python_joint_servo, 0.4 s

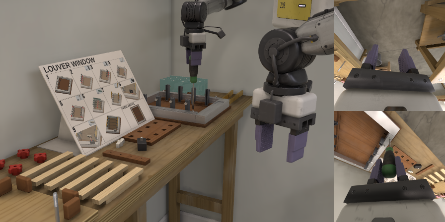R joints 25 82 -47 140 68 -82 43, 290 -352 238, 0 0 -100, -24 97 0, 29. L joints 32 92 -67 137 64 -66 86, 266 401 200, 0 1 -100, -58 82 0, 52. Torso joints 589. Base. Camera 527 1003 453, -10 -95 -28, -99 10 0
right.servo_j([0.430, 1.435, -0.817, 2.449, 1.195, -1.433, 0.748])
right.gripper.move(0.029)
left.servo_j([0.558, 1.598, -1.162, 2.388, 1.113, -1.157, 1.509])
left.gripper.move(0.052)
torso.move(0.589)
base.move(0.000, 0.000, 0.000)

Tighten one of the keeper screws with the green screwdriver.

right.servo_j([0.437, 1.435, -0.823, 2.449, 1.196, -1.433, 0.539])
right.gripper.move(0.000)
